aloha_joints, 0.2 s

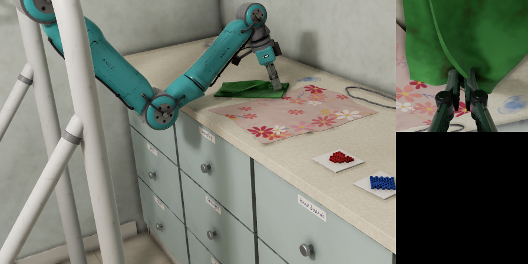R joints -1 30 98 -9 -113 26, 959 -24 24, 26 -15 -96, 50 86 0, 5. Camera 35 -1389 600, 39 83 -40, 89 -46 -9
[-0.017, 0.532, 1.703, -0.164, -1.968, 0.461, 0.05]

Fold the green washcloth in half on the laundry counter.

[-0.017, 0.530, 1.700, -0.163, -1.964, 0.462, 0.04]
